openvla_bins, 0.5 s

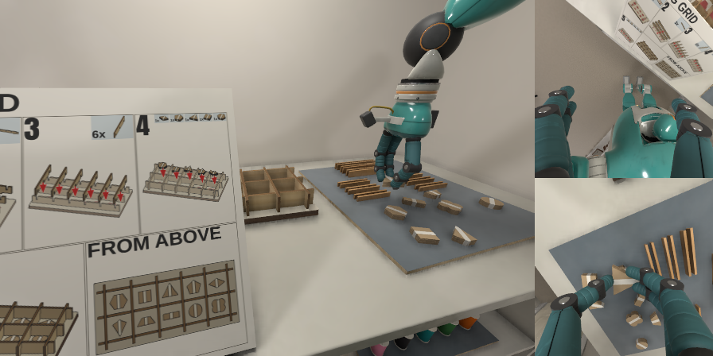R 259 -3 395, 0 91 42, 5 -42 91, 19, tips 0 -22 145, 12 11 147, -12 18 146. L -273 -156 -118, 0 91 42, 70 -30 65, 126, tips 0 75 145, 12 -74 147, -12 -74 147. Base. Head -46 25. Camera 263, 0 -91 -42

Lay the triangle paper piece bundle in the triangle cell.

41 119 147 129 112 121 9 128 128 128 128 128 128 128 128 128 128 128 128 128 128 128 255 128 128 128 128 128 128 128 128 128 128 128 128 128 128
